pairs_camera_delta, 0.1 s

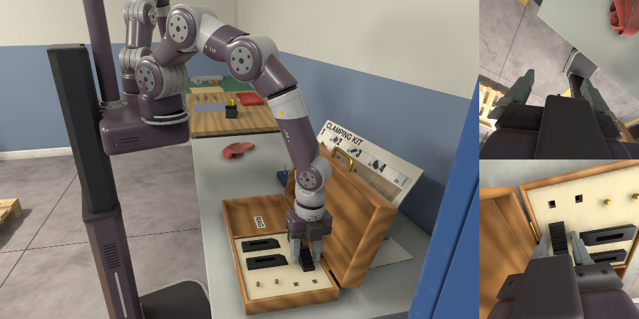R 160 233 746, 1 91 41, -98 8 -15, 45. L -293 -280 1432, 2 91 41, 59 32 -74, 94. Base. Camera 572, -1 -91 -40

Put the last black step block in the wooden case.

R: position x=+0 y=-18 z=-7 rotation rx=+0.0 ry=+0.0 rz=+0.0 grip=+3 | L: position x=+1 y=+0 z=+0 | base forward=+0 left=+0 turn_left=+0.0
